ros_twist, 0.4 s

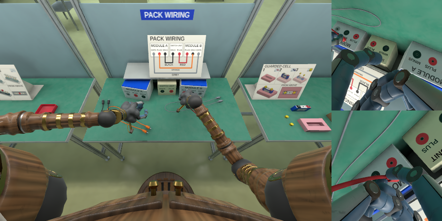R 732 -155 125, 70 3 -71, 71 0 70, 0, tips 0 35 115, 12 0 179, 0 -8 139, -11 0 179. L 577 157 196, 64 -42 -64, -41 51 -76, 0, tips 0 -35 115, 25 0 179, 0 8 139, -25 0 179. Base. Head 0 56. Camera 107 2 878, 56 0 -83, 0 -100 0

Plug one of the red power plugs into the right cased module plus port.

right_twist: {linear: {x: 0.028, y: 0.004, z: -0.012}, angular: {x: -0.03, y: 0.00, z: -0.20}}
right_gripper: {position: 0.000}
right_thumb: {thumb_x: 0.000, thumb_y: 0.000, thumb_z: 0.000}
right_index: {index_x: 0.000, index_y: 0.000, index_z: 0.000}
right_middle: {middle_x: 0.000, middle_y: 0.000, middle_z: 0.000}
right_ring: {ring_x: 0.000, ring_y: 0.000, ring_z: 0.000}
left_twist: {linear: {x: 0.001, y: 0.104, z: 0.021}, angular: {x: -0.19, y: 0.32, z: 0.24}}
left_gripper: {position: 0.000}
left_thumb: {thumb_x: 0.000, thumb_y: 0.000, thumb_z: 0.000}
left_index: {index_x: 0.000, index_y: 0.000, index_z: 0.000}
left_middle: {middle_x: 0.000, middle_y: 0.000, middle_z: 0.000}
left_ring: {ring_x: 0.000, ring_y: 0.000, ring_z: 0.000}
cmd_vel: {linear: {x: 0.000, y: 0.000}, angular: {z: 0.000}}
head: {pan: 0.00, tilt: 0.00}
